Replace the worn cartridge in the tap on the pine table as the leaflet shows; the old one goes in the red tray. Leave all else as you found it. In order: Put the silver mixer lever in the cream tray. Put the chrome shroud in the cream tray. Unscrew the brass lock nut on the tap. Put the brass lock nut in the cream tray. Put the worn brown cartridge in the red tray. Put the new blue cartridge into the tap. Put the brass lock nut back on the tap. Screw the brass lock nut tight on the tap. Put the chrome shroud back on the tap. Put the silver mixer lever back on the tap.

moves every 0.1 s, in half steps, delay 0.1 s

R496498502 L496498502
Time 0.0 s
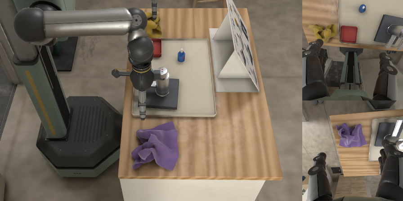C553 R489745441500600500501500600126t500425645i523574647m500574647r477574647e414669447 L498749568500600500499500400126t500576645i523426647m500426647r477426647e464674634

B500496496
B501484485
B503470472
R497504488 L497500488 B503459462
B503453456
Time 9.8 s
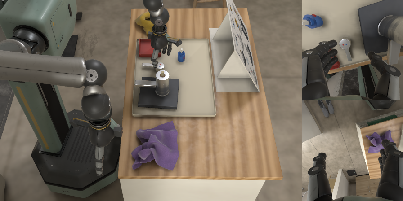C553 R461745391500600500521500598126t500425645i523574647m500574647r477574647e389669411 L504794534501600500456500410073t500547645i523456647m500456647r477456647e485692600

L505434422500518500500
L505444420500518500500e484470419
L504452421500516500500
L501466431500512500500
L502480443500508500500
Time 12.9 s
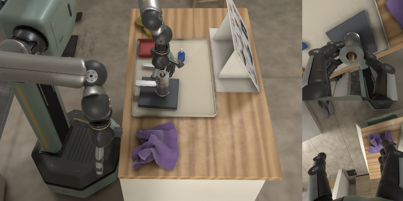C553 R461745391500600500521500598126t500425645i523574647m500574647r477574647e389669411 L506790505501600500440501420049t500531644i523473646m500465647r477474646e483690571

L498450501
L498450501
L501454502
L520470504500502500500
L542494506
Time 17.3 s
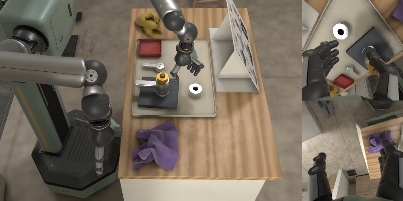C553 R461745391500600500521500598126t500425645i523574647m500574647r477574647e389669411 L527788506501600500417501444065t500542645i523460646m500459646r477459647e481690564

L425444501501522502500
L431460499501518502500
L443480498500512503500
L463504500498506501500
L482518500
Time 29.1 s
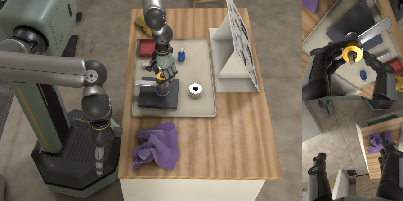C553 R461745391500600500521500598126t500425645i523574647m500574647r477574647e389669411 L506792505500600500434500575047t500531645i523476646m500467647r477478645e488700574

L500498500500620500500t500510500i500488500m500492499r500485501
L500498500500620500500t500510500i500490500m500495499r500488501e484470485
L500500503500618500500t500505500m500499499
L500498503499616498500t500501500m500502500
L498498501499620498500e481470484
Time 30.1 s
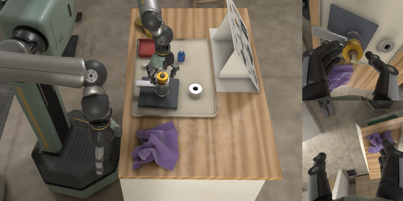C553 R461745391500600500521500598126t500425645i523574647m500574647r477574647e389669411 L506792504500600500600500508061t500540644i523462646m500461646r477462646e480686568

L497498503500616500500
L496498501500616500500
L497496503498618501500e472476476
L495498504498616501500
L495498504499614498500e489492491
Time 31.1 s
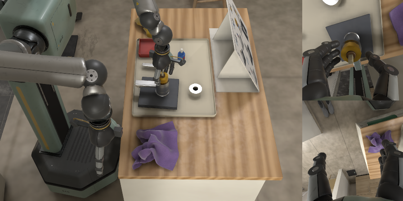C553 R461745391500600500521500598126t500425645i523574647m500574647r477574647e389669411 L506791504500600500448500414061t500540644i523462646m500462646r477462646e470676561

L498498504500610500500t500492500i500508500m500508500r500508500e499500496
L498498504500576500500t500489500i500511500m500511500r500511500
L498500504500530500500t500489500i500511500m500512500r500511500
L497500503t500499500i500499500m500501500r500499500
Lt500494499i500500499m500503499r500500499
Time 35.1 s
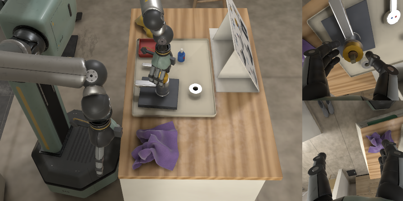C553 R461745391500600500521500598126t500425645i523574647m500574647r477574647e389669411 L507791504500600500551500586063t500541645i523463646m500460647r477461647e484693571

L498498501500618500500e480472483
L498498501498618501500m500501500
L498498501498620501500
L497498503500616500500e478472480
L496498501499616498500
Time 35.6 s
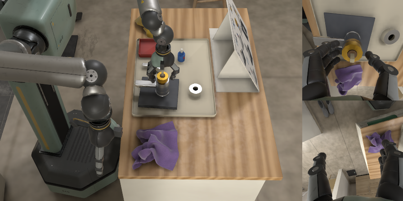C553 R461745391500600500521500598126t500425645i523574647m500574647r477574647e389669411 L506791504499600500600501491061t500540645i523462646m500462647r477462646e479685568

L496498501499620498500
L497498503500618500500e474476475
L497498503500616500500
L495498504500616500500
L495498504500614500500e491494492
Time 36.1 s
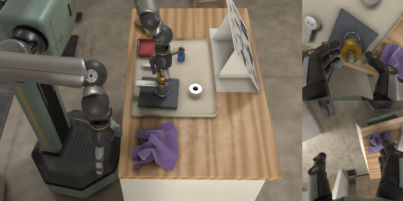C553 R461745391500600500521500598126t500425645i523574647m500574647r477574647e389669411 L506791504500600501536501407061t500540645i523462646m500462647r477462646e472677562

L497498505498612501500e501502502
L498500504498612501500e503504500
L498498504500612500500t500498500i500502500m500502500r500502500e499500496
L498498504500610500500t500494500i500506500m500506500r500506500e499502496
L498498504500600500500t500491500i500509500m500509500r500509500
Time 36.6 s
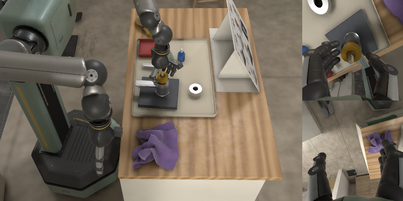C553 R462745391500600500521500598126t500425645i523574647m500574647r477574647e389669411 L506791504500600500427500432060t500540645i523462646m500462647r477462646e470675561

L497498503500560500500t500488500i500511500m500511500r500511500
Lt500488500i500512500m500512500r500512500
Lt500488500i500511500m500500499r500512500
Lt500494500i500503500m500502499r500504500
L498500501499488498500t500490497i500501499m500508498r500502499e516512510
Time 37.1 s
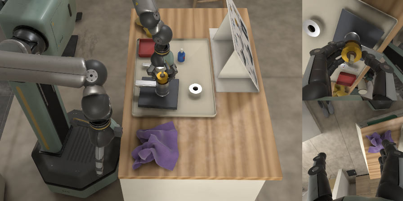C553 R461745391500600500521500598126t500425645i523574647m500574647r477574647e389669411 L506791505500600500404500473044t500529645i523476646m500467648r477476647e468674560

L500500500499446498500t500481493i500505498m500516497r500507497e547540534
L500500500498404501500t500475489i500510496m500520495r500512495e560560543
L498500501498384501500
L498498501500380500500t500475490i500511497m500522495r500514496
L498498501500382500500
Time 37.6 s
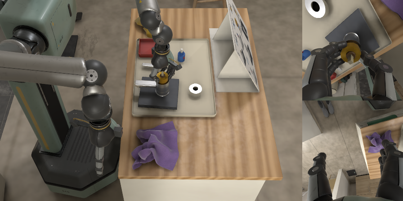C553 R461745391500600500521500598126t500425645i523574647m500574647r477574647e389669411 L506791504500600500428500431041t500526645i523478645m500467647r477476646e478683568

L497498503500382500500
L497498503500380500500
L496498501500384500500
L496498501498386501500e513526502
L496498501498388501500
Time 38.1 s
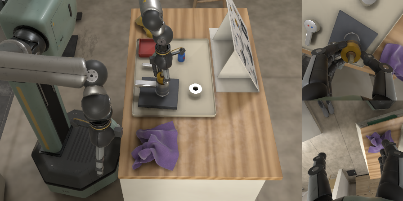C553 R462745391500600500521500598126t500425645i523574647m500574647r477574647e389669411 L506791504501600501532500405041t500526644i523479645m500467647r477477646e484692571

L494498500500386500500
L494498500500384500500e511526501
L494498500498382501500e504510499
L494498500497382500500
L494498500499384498500e502504499
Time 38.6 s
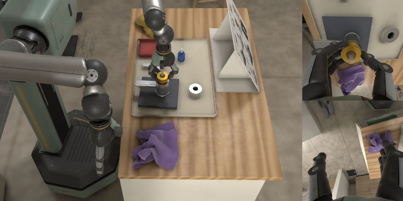C553 R462745391500600500521500598126t500425645i523574647m500574647r477574647e389669411 L507791505500600501600500495041t500526645i523479645m500468647r477477646e486697573

L494498500500386500500e499500496
L496498498500390500500i500508498r500512497e499502496
L496498498497388500500e499500496
L496496498499388498500e497496497
L496496498500388500500e499500496
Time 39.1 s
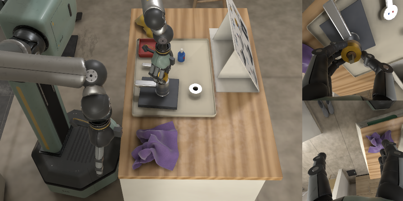C553 R461745391500600500521500598126t500425645i523574647m500574647r477574647e389669411 L507791505500600500552500586041t500527645i523480645m500468647r477477646e487698573

L496498498498394501500e499498496
L497498497497406500500e497494497
L499496498499430498500e495488494
L499494498499456498500
L500492497499478498500
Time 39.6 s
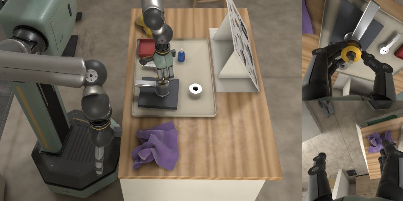C553 R461745391500600500521500598126t500425645i523574647m500574647r477574647e389669411 L506791505500600500465500594041t500527645i523480646m500468647r477477646e486696573

L502496499
hold
hold
L498480501
L500462503e489476499
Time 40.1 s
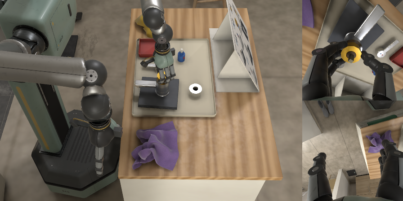C553 R461745391500600500521500598126t500425645i523574647m500574647r477574647e389669411 L506790505500600500456500590041t500527645i523480646m500468647r477477646e486696573

L498454504e486470499
L497454505e483466499
L501458507e480464496
L510472512500498500500e486476499
L529494528500494500500e501498510
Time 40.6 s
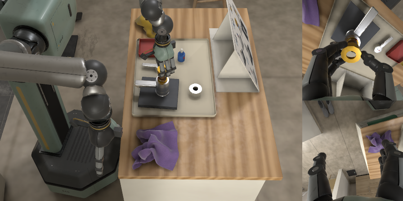C553 R461745391500600500521500598126t500425645i523574647m500574647r477574647e389669411 L507780505500600500456500590041t500526645i523480646m500468647r477477646e482687574

L549518545498488501500e513514518
L566538559498484501500
L572548563500480500500
L570556561500478500500
L565560555500476500500
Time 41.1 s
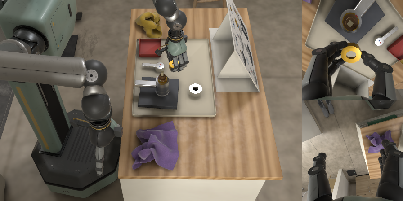C553 R462745391500600500521500598126t500425645i523574647m500574647r477574647e389669411 L521786517499600500445500584041t500526645i523480646m500468647r477477646e485691580

L561570553500476497500
L556574550500478497500
L545574541499482498500
L532570528500486500500
L517562517502492499500
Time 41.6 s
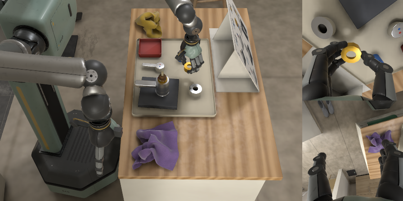C553 R461745391500600500521500598126t500425645i523574647m500574647r477574647e389669411 L537805530500600499429500571041t500526645i523480646m500468647r477477646e491706583

L505546506500496497500
L498532504
L498520504t500480493i500506498m500516497r500509497
L500510503t500493498i500502499m500505499r500503499
L500502503t500501500i500499500m500499500r500499500
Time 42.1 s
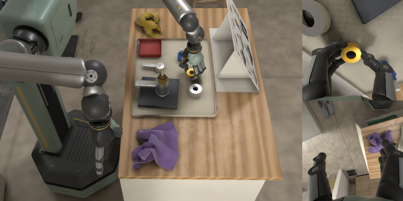C553 R461745391500600500521500598126t500425645i523574647m500574647r477574647e389669411 L540817532500600500426500567041t500527645i523480646m500468647r477477646e492714582

hold
Lt500501500i500499500r500499500
Li500499500m500499500r500499500
Lt500502500i500497500m500497500r500497500
Lt500507500i500490500m500493500r500491500
Lt500512500i500483501m500491500r500487500
Lt500513500i500482501m500490500r500486500
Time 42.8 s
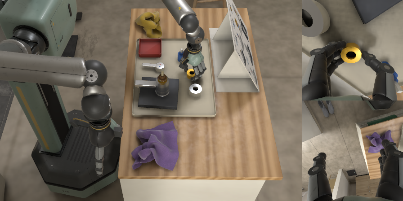C553 R461745391500600500521500598126t500425645i523574647m500574647r477574647e389669411 L540818532500600500426500568049t500530645i523475646m500464647r477473646e492714582

Lt500509500i500489501
Li500495500m500497500r500495500
Lm500501500
hold
L498498501m500503500
Lm500503500
Lm500503500
hold
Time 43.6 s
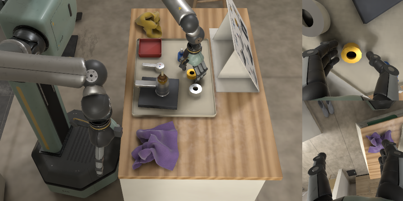C553 R461745391500600500521500598126t500425645i523574647m500574647r477574647e389669411 L540818532500600500426500568067t500542645i523459647m500458647r477459646e492714582

hold
L497482503
L497464503t500498500i500502500m500502500r500502500
L493454498500504500500t500495500i500505500m500505500r500505500
L485452492498510501500t500491500i500509500m500508500r500509500
L469442479498522501500t500489500i500511500m500511500r500511500
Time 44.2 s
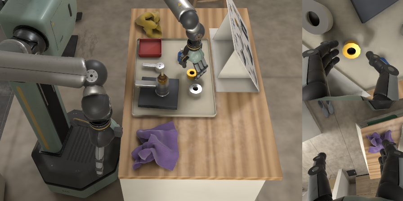C553 R461745391500600500521500598126t500425645i523574647m500574647r477574647e389669411 L540813532500600500427500568065t500542645i523459647m500459647r477460646e492711583

L454432468500534500500t500488500i500512500m500512500r500512500e485446489
L442424460500546500500t500497500i500502500m500502500r500502500e480438483
L434424456500554500500t500488497i500506499m500506498r500506499e478440480
L434426454500556500500t500498500i500502500m500503500r500502500
L436428452500558500500t500497500i500502500m500502500r500501500
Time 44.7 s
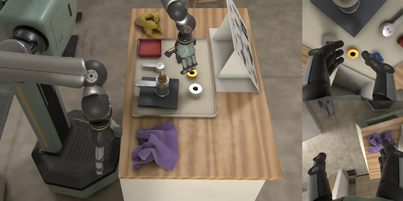C553 R461745391500600500521500598126t500425645i523574647m500574647r477574647e389669411 L527793522500600500455501590042t500530645i523471647m500471647r477471646e487696582

L437432451501556502500t500490498i500506499m500506499r500506499
L437438451501550502500t500500501i500501500m500501500r500501500
L443448454500538500500t500496499i500503499m500503499r500503499
L450460463498526501500t500504502i500499501m500499501r500499501
L468484480500514503500t500503501
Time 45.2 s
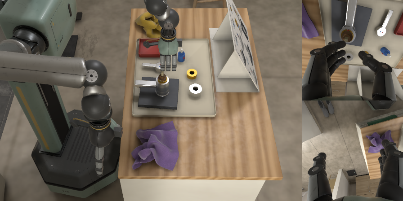C553 R461745391500600500521500598126t500425645i523574647m500574647r477574647e389669411 L512777510500600500499500600030t500523644i523476646m500476646r477476646e480683575

L485502492500508500500
L493508498e498500488
hold
hold
hold
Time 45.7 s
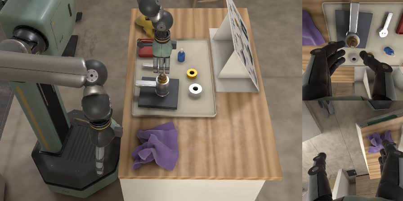C553 R462745391500600500521500598126t500425645i523574647m500574647r477574647e389669411 L506775505500600500510500600034t500526645i523475647m500475647r477475647e478681573

hold
hold
hold
L500500506
hold
hold
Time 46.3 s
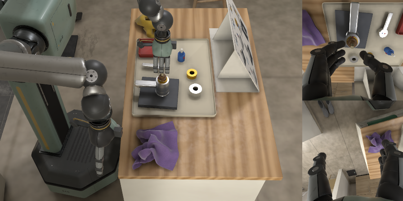C553 R461745391500600500521500598126t500425645i523574647m500574647r477574647e389669411 L506775505500600500509500600034t500526645i523475647m500475647r477475647e478681573

L498498501
hold
L498504501
L500518503
L500530503
L500538503
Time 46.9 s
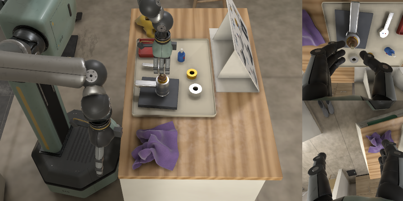C553 R461745391500600500521500598126t500425645i523574647m500574647r477574647e389669411 L506777505500600500509500600034t500526645i523475647m500475647r477475647e479682573

L498534501t500496500i500504500m500504500r500504500
L497526503t500495500i500506500m500506500r500505500
L497514503t500495500r500506500
Lt500495500i500506500m500506500r500506500
Lt500495500i500506500m500506500r500506500
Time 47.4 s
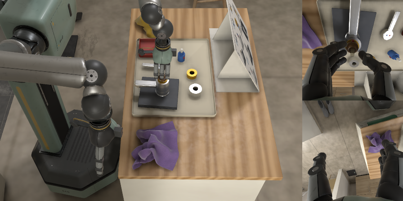C553 R461745391500600500521500598126t500425645i523574647m500574647r477574647e389669411 L506785505500600500509500600026t500522645i523479647m500479647r477479647e482687572

Lt500495500i500506500m500506500r500506500
Lt500495500i500506500m500506500r500506500
Lt500495500i500506500m500506500r500506500
Lt500495500i500506500m500506500r500506500
Lt500495500i500506500m500506500r500506500
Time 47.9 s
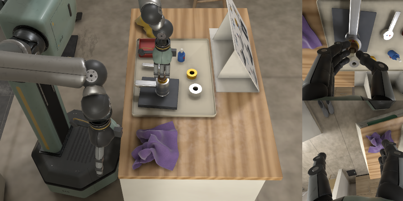C553 R461745391500600500521500598126t500425645i523574647m500574647r477574647e389669411 L506785505500600500510500600011t500516645i523487647m500487647r477487647e482687572

Lt500495500i500506500m500501500r500506500
L498498504t500499499i500502499m500503499r500501499
Lt500494497i500503498m500506497r500502498
Lt500489495i500504497m500510496r500504497
Lt500486493i500506497m500511495r500506497
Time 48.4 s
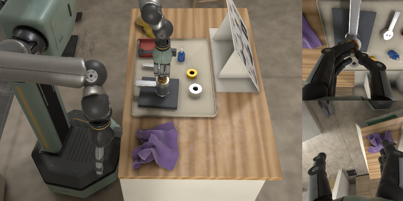C553 R461745391500600500521500598126t500425645i523574647m500574647r477574647e389669411 L507785505500600500509500600006t500513645i523494646m500489648r477493646e482687572

Lt500487494
Lm500512495
L497490503m500514495
L497472503t500490496
L497458503
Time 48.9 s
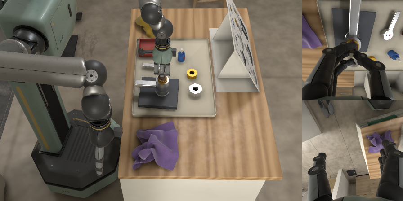C553 R461745391500600500521500598126t500425645i523574647m500574647r477574647e389669411 L506785505500600500509500600004t500509644i523499644m500488648r477499643e481687573

L497452503e483474496
L496460511
L492474531501504502500i500501500m500516494r500501500
L486488554501508502500
L481500582500514500500
